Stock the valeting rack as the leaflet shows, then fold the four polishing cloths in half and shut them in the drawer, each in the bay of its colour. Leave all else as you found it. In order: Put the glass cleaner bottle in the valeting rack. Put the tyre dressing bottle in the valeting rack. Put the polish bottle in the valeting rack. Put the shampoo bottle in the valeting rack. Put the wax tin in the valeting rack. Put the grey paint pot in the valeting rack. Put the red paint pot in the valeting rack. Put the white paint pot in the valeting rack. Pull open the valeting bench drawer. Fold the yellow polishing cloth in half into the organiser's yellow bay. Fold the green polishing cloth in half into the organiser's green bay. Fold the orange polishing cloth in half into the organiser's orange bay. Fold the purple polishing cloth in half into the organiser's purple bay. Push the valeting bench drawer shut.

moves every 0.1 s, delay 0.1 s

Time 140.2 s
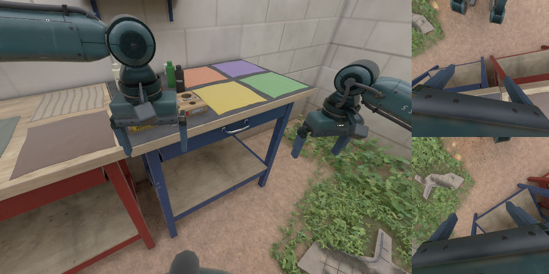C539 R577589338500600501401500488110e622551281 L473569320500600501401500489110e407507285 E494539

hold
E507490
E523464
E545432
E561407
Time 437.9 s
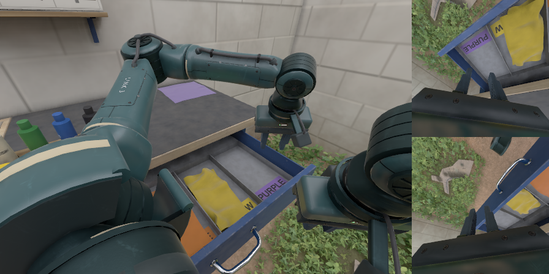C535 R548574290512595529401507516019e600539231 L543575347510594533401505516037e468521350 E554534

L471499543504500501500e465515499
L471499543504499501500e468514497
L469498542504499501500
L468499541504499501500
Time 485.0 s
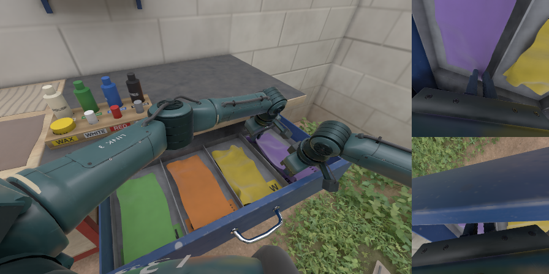C541 R567614337502594535412518456017e616558262 L547614376502594534411517457016e483554319 E519541

R494473496500500499500 L495471498500500499500
R495473497 L495472497500500498500
R491469496501500498500 L492468495501500498500e479484510
R488462495501500498500 L489464492501499498500e476481510
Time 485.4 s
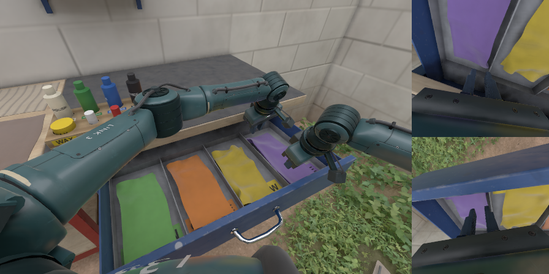C541 R565603336503594535412519456020e616553263 L545602375503594535412519457020e477549322 E519541

R485460493501500498500 L485462491e477480509
R484462491 L483465491
R486471491 L485472492
R490480494 L489480493
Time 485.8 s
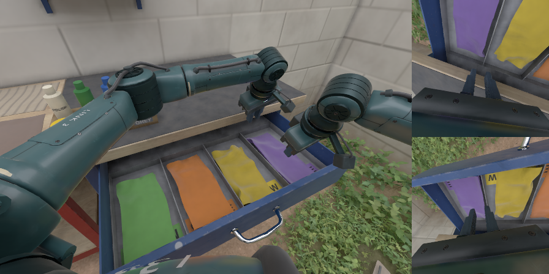C541 R558586332505593537413522457020e615546267 L539587372505593536412521457020e467541326 E519541

R495490497 L495490496
L498497499
R500500500
hold
R500500499 L499500499
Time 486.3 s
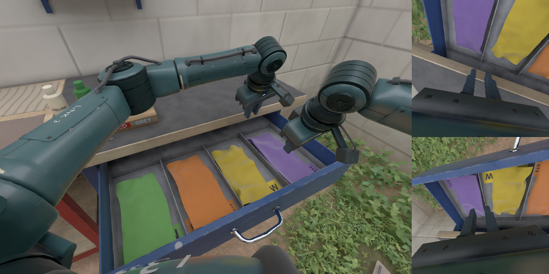C541 R557582331505593536413522456020e614543268 L536583370504593536412521457020e463539327 E519541

R499501491498500501500 L494498493499501501500
R497502481497500501500 L486496487498502503500
R495503472496500502500e507499492 L479492480497503504500
R494504466495501502500e509499490 L475490474496503505500
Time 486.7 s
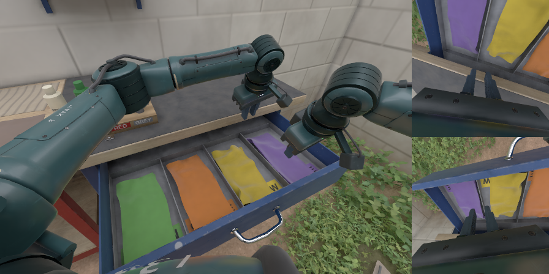C541 R556583326504594534412519456020e615544267 L532581366503594534411518458020e461539327 E519541

R494504463495501502500 L473488472496503505500
R494504462495501503500 L472488472496503505500
R492507464495501503500 L472489473496503506500
R490509467495500503500 L472489473496503506500e479490499
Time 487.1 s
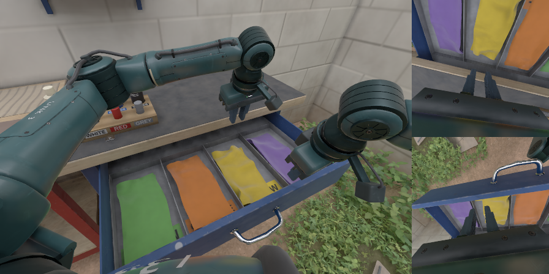C541 R553586308500596526411512456020e619545261 L519576353497596529408508462020e448537328 E519541

R489512468495500503500 L472491474496504505500e479484498
R489514469496500503500 L472492475496504505500e477478496
R488516470496500504500 L471492476497504504500e474477494
R487518472496500504500 L471493477499504502500e470485493
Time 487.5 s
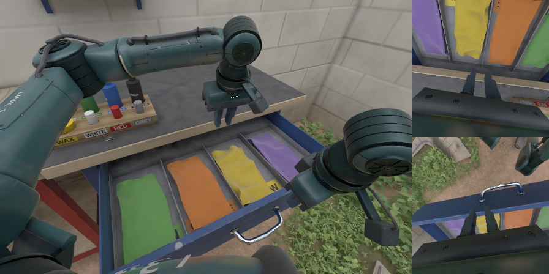C541 R549590296496598522411506455020e620547260 L509573343492597525406501467020e441530327 E519541

R488521476497500503500 L470493478500504500500
R489524480498500502500 L470493479500504500500
R490527487499500502500e498513499 L471494481500504501500
R490530493501500501500 L471495481499504501500
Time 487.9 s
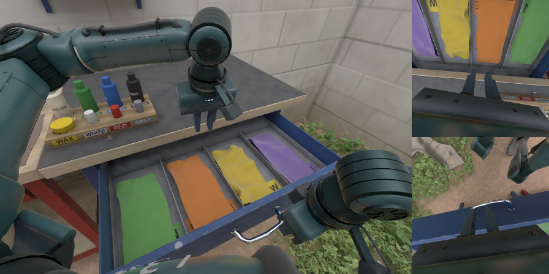C541 R544599286492598518410501456020e620553258 L496569334493596526404501473020e428526324 E519541

R490532496502500501500 L471494480500505500500
R489532496 L471493479500505500500
R492526497501500501500 L477494483
R495518499 L484496489499502501500
